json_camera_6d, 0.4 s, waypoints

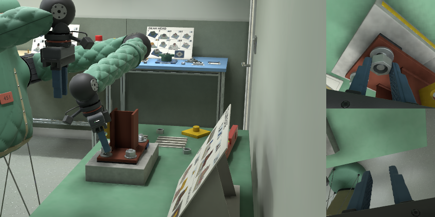R -267 -43 1249, -2 97 25, -15 24 -96, 28. L -185 122 1544, 29 91 30, -26 -23 94, 30. Camera 602, 2 -97 -24
{"right": {"position": [-0.267, -0.043, 1.249], "rotation": [0.988, 0.053, -0.145, -0.153, 0.240, -0.959], "gripper": 0.028}, "left": {"position": [-0.185, 0.122, 1.544], "rotation": [-0.921, 0.354, -0.166, -0.257, -0.229, 0.939], "gripper": 0.030}}

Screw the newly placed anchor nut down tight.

{"right": {"position": [-0.267, -0.044, 1.248], "rotation": [0.989, 0.052, -0.135, -0.144, 0.240, -0.960], "gripper": 0.028}, "left": {"position": [-0.184, 0.122, 1.544], "rotation": [-0.921, 0.354, -0.166, -0.257, -0.231, 0.938], "gripper": 0.044}}
